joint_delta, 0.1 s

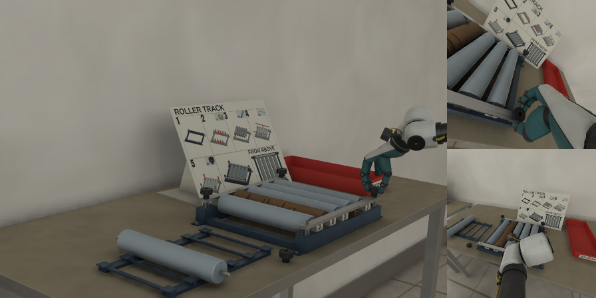R joints -13 68 92 42 -47 42, 411 -605 92, 0 -1 -100, 88 -47 0, 22, tips 15 28 124, 25 65 125, 6 64 125, -11 43 56, -22 42 51. Torso joints 430. Base. Camera 101 1214 532, 38 -90 -19, -92 -40 5

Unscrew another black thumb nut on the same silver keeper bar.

R481539484623565352485t504537483i496480493m499482491r500500500l501500500 B500500500
